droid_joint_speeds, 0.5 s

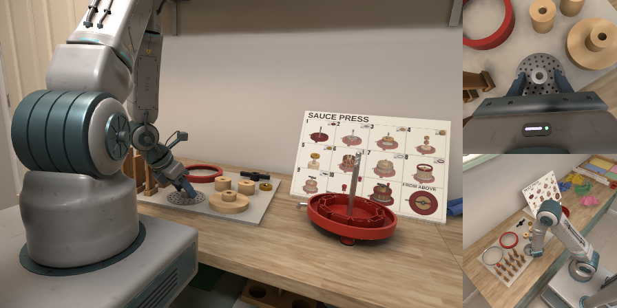R joints -18 35 9 142 55 -38 -10, 456 86 33, 54 -22 -81, -38 -92 0, 58. Torso joints 580. Base. Camera -193 -337 344, 89 38 -24, 41 -91 4

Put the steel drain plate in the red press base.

[0.00, 0.00, 0.00, 0.00, 0.00, 0.00, 0.00, 1.00, 0.000, 0.000, 0.000, 0.000]
